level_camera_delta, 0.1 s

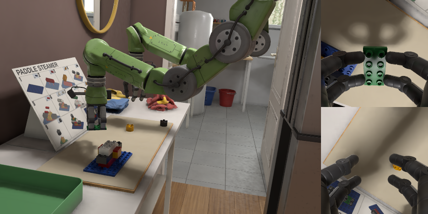R -91 298 1237, 0 100 0, 49 0 -87, 44, tips 19 -30 147, 18 30 147, -18 29 147, -18 -30 147. L -196 355 971, 0 100 0, -29 0 96, 26, tips 19 21 130, 18 -20 130, -18 -20 130, -18 21 130. Base. Camera 433, 2 26 96, 100 -6 0

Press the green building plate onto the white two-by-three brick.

R500500500t500500500i500501500m500500500r500500500 L511495477499480500485t500493496i500511495m500510495r500489495 B500500500
